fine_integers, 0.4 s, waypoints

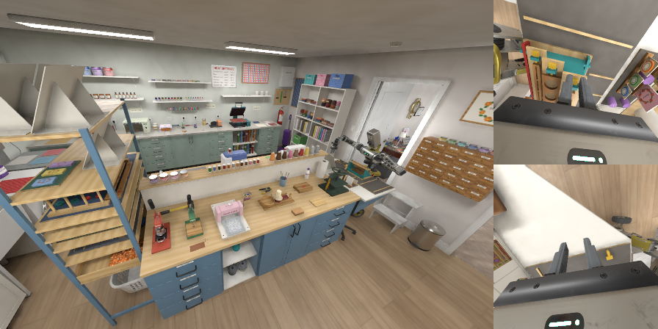R 462 -260 117, 4 -4 -100, -96 -27 -3, 30. L 284 356 202, 6 -17 -98, 94 34 0, 13. Base. Camera 2055 2062 1199, -8 -87 -49, -100 6 5
46246,-26017,11671,24966,-18907,905,3021,28394,35604,20240,17127,24498,-1497,1279,0,0,0

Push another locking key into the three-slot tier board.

46244,-26008,11674,24965,-18906,906,3021,28333,35783,20718,17136,24524,-1489,1279,-1,-1,4
